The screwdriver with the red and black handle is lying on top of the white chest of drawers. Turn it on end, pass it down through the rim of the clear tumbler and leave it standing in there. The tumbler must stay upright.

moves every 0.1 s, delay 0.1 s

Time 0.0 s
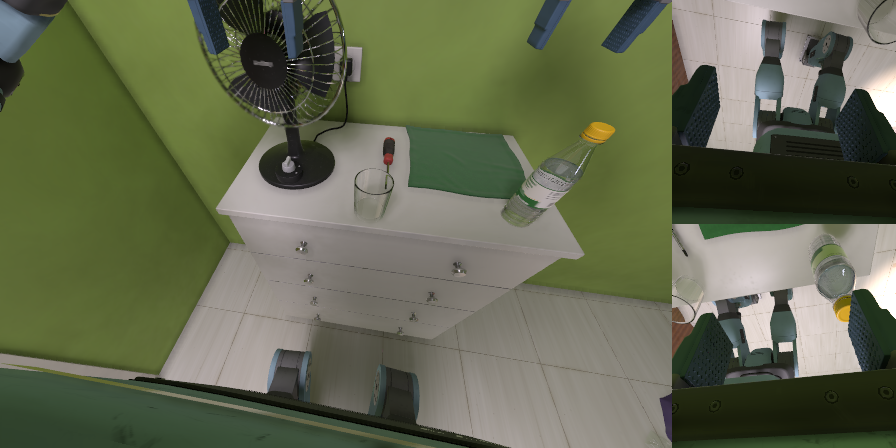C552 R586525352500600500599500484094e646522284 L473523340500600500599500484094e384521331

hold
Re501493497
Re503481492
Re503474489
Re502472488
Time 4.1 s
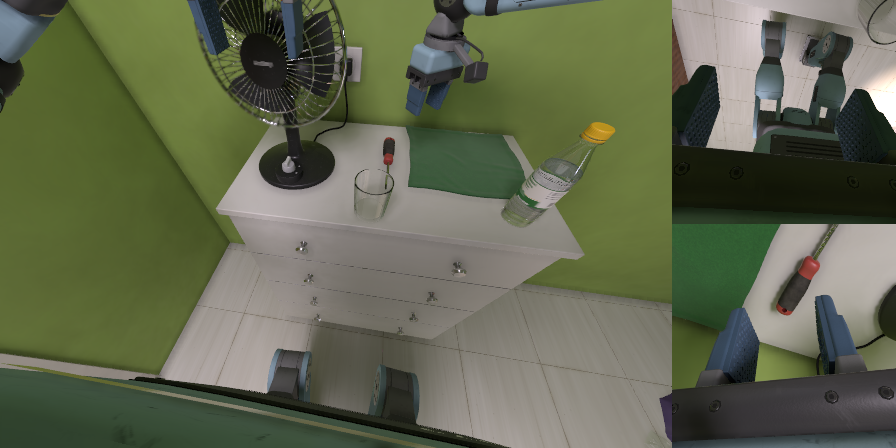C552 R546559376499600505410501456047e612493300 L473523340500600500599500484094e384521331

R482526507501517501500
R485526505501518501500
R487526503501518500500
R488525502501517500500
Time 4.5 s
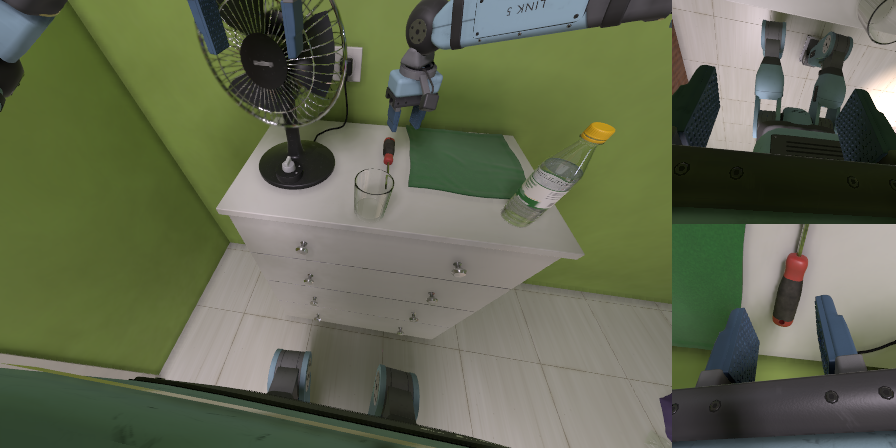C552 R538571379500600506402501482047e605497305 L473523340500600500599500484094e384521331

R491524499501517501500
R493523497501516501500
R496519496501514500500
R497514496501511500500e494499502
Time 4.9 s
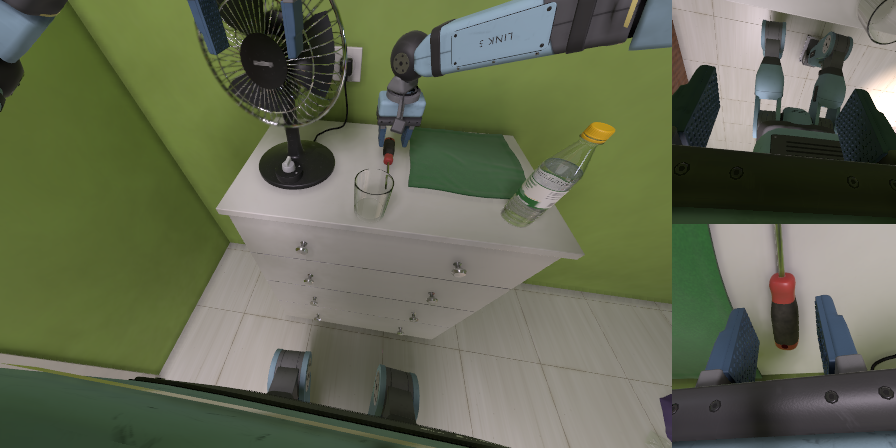C552 R535582379501600507400501507047e600500308 L473523340500600500599500484094e384521331

R498509497500507501500e496498501
R499506498500504500500e498500500
R500503499500502500500
hold
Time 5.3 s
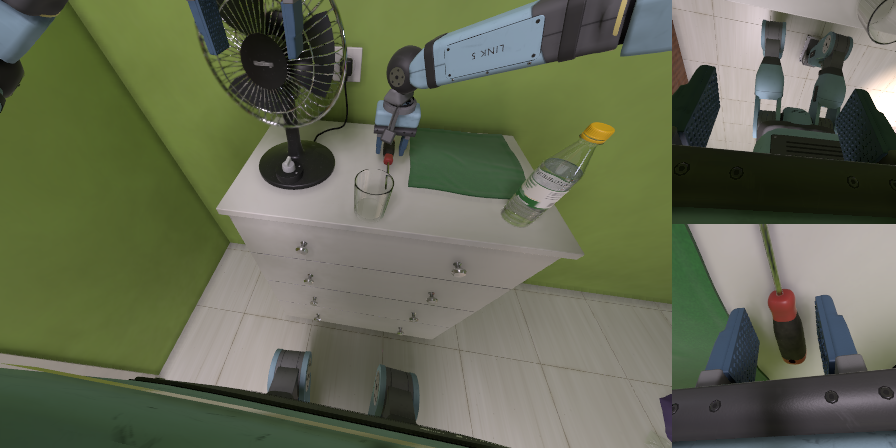C552 R534585377502600507401500517047e598500309 L473523340500600500599500484094e384521331

hold
hold
R500502498
R500506495
R500512491
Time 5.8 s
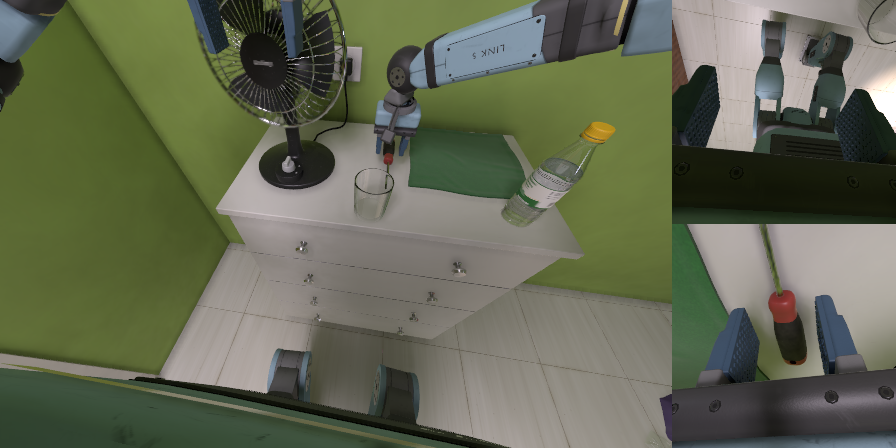C552 R534585377501600507401500517047e598500309 L473523340500600500599500484094e384521331

R499518488500500500485
R499522490
R500522493
R500517497
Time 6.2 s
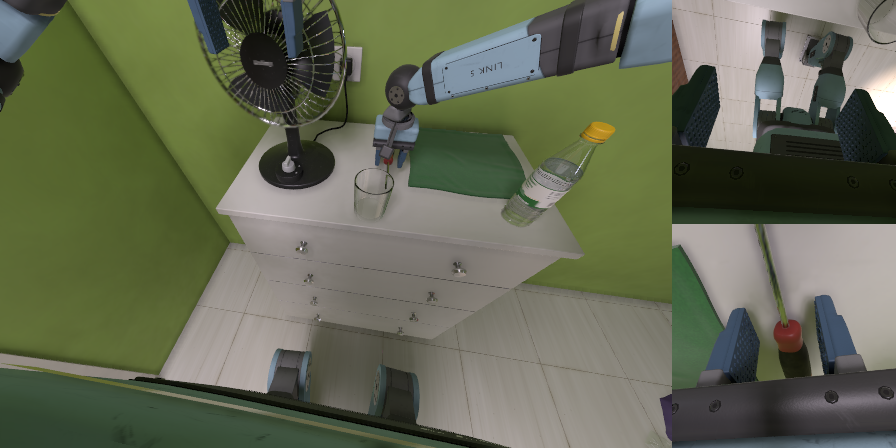C552 R534593373501600507401500517037e599502309 L473523340500600500599500484094e384521332

R500510499
R500504500
hold
hold
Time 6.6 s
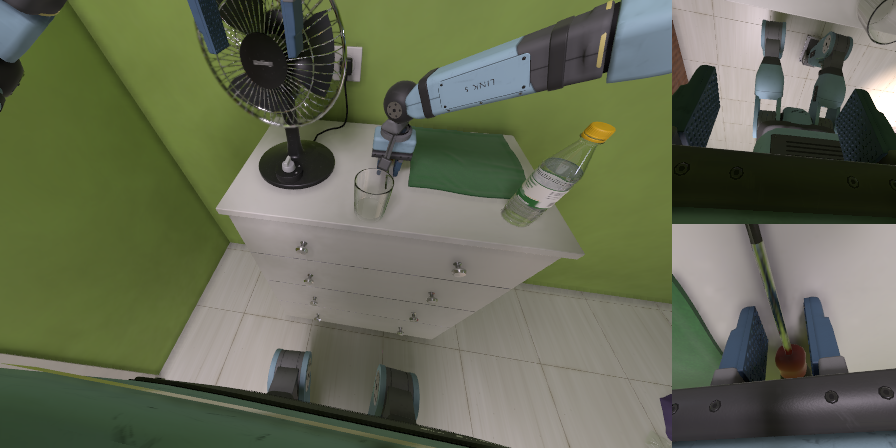C552 R534598372501600507402500517032e599504310 L473523340500600500599500484094e384521331

R500501500500500500468
hold
hold
hold
hold
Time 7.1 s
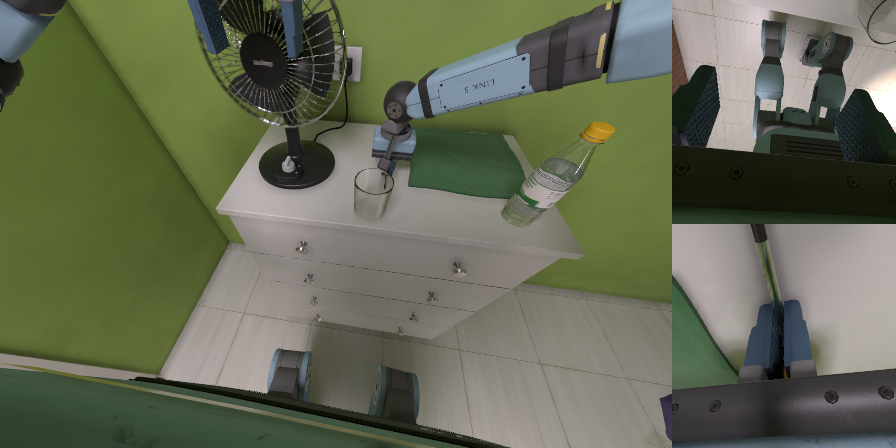C552 R534598372501600507401500517005e599504310 L473523340500600500599500484094e384521332

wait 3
R500496500
R500491500
R500482500500501501500
R499474499499502502500
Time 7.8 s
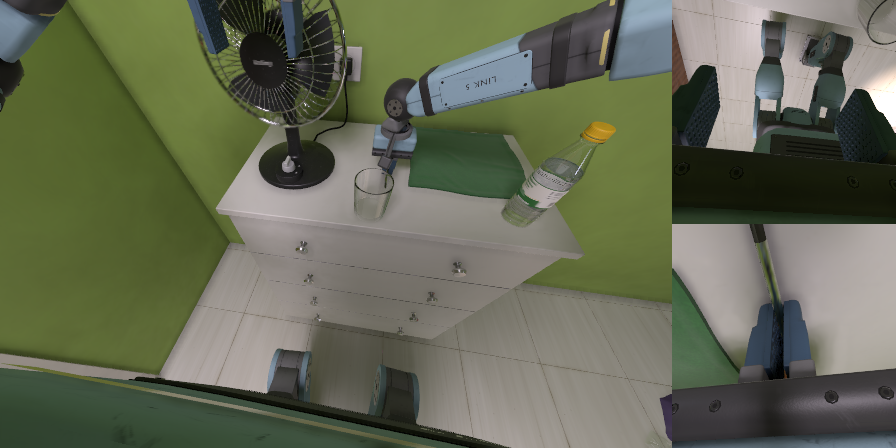C552 R534596372501600507402500517005e599503310 L473523340500600500599500484094e384521331

R498466499498505505500
R497464498496508507500e510487491
R497470498495508508500
R498478498496507507500
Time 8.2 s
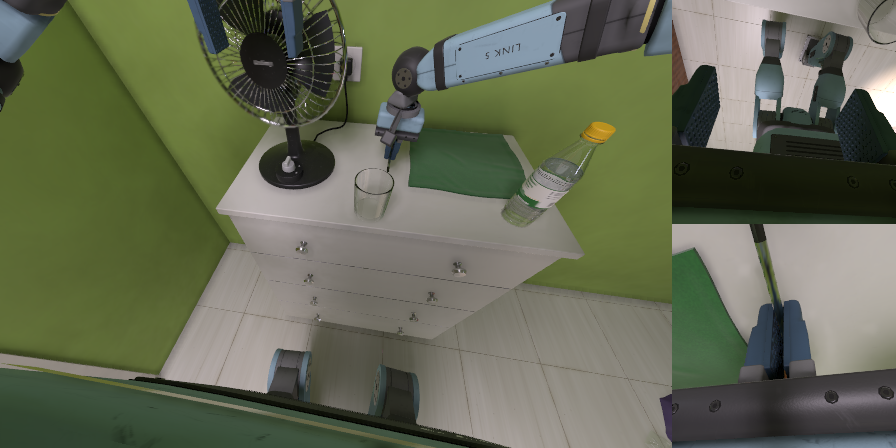C552 R533583371495600504403494525005e603498307 L473523340500600500599500484094e384521331

R499486498498505505500
R499491499499503503500
R499496499
hold
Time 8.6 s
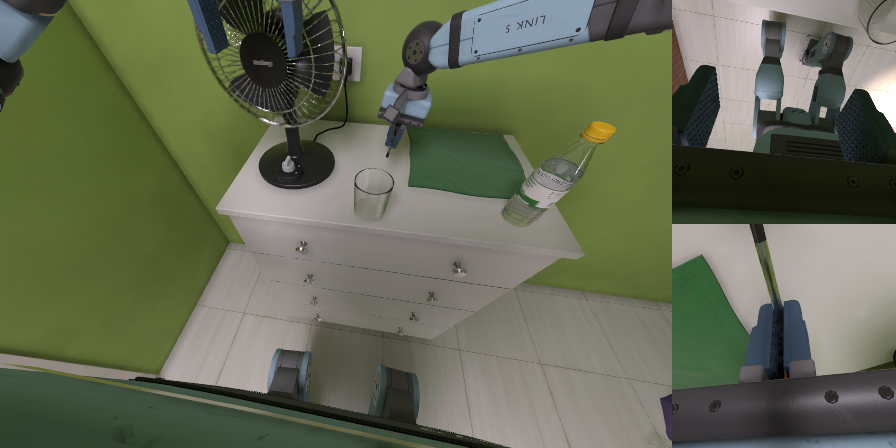C552 R532576371487599500406488533005e606497305 L473523340500600500599500484094e384521331

hold
hold
R500497500499501501500
R499493499498503503500
R498488497498505505500
